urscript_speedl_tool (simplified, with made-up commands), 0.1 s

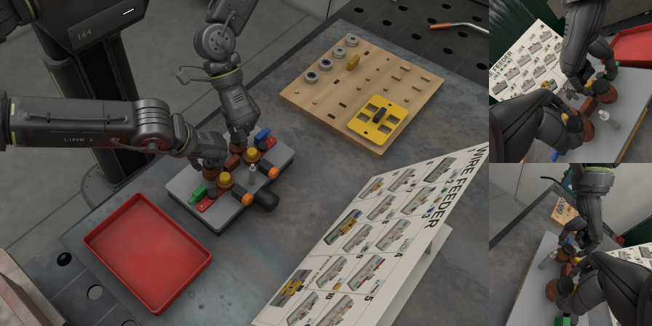R -72 677 476, -1 100 -1, 90 2 44, 20, tips 14 17 104, 14 63 106, 5 37 54, -9 35 48, -18 34 44. L -18 675 543, 0 100 1, -52 0 85, 19, tips 13 -18 104, 12 -63 105, 6 -36 53, -8 -34 48, -18 -33 44. Base. Camera 778, 0 82 58, 100 0 0

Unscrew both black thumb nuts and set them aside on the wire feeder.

right: speedl(in_tool([0.010, -0.003, -0.005, 0.04, 0.00, 1.39]), a=5)
right: rq_move(179)
right: set_thumb([0.000, 0.000, 0.000])
right: set_index([0.000, 0.000, 0.000])
right: set_middle([0.000, 0.000, 0.000])
right: set_ring([0.000, 0.000, 0.000])
right: set_little([0.000, 0.000, 0.000])
left: speedl(in_tool([-0.004, 0.010, 0.012, -0.05, 0.05, 1.52]), a=5)
left: rq_move(187)
left: set_thumb([-0.002, 0.018, 0.008])
left: set_index([0.010, -0.008, 0.010])
left: set_middle([0.000, -0.001, 0.040])
left: set_ring([0.001, 0.000, 0.031])
left: set_little([-0.002, -0.001, 0.010])
set_base([0.000, 0.000, 0.00])
